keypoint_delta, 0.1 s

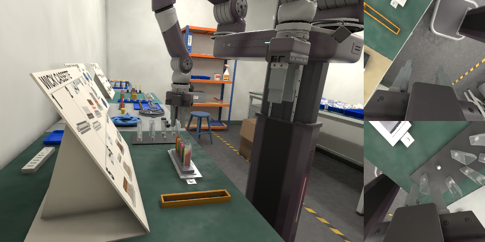R -1 213 803, 0 100 0, -96 0 28, 28. L 232 52 495, 0 100 0, 76 0 65, 50. Base. Camera 284, 2 24 97, 100 -6 0

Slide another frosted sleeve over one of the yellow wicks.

R500500500495499502504499500 L500500500
